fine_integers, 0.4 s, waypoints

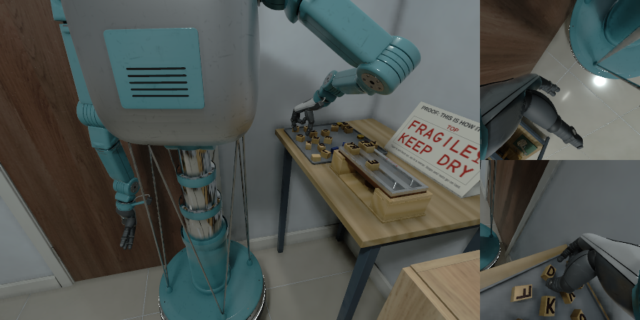R 260 -360 851, 0 0 -100, 71 71 0, 26, tips 15 18 124, 15 76 126, 6 43 74. L -74 279 542, -82 -3 -57, -54 -29 79, 96, tips 15 12 123, 21 -106 124, 4 -106 125. Base. Camera -648 -204 1268, 85 8 -52, 8 -100 -3
25999,-35995,85093,-12003,-28985,-52,2640,1500,1812,12447,1530,7572,12564,614,4331,7437,-7363,27854,54176,19159,-13975,-9738,9600,1517,1200,12309,2118,-10569,12423,408,-10622,12529,0,0,0

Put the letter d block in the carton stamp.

25939,-35935,82748,-12030,-28971,-56,2669,1513,1786,12448,1518,7603,12560,611,4329,7390,-7366,27857,54177,19160,-13974,-9739,9600,1517,1195,12311,2120,-10564,12425,409,-10618,12530,-3,3,0
